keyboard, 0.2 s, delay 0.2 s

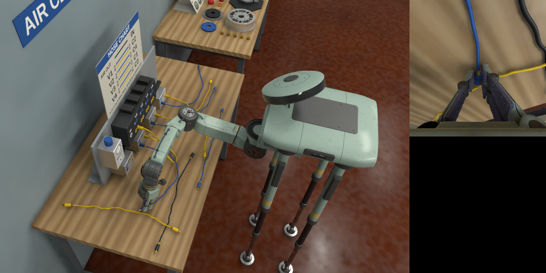R -203 1506 848, -17 98 -12, 59 0 -80, 14. Base. Camera 1528, 3 76 64, 100 -4 0

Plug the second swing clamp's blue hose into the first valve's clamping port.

> d2 r33 w17 e3 x14
